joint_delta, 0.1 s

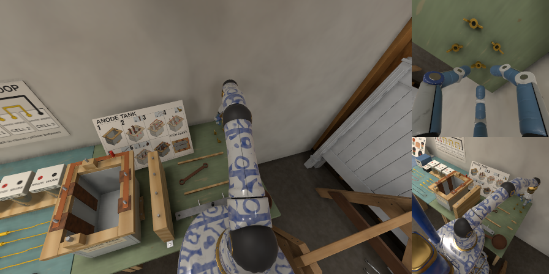R joints 14 66 -10 44 10 67 -33, 684 -192 83, 6 -1 -100, 98 21 6, 40, tips 0 -28 147, 24 14 146, -24 14 147. Torso joints 530. Base. Camera 16 128 773, 64 -19 -74, -29 -96 0

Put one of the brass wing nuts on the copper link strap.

R510560496433504504528501i500500500m500500500 B500500500
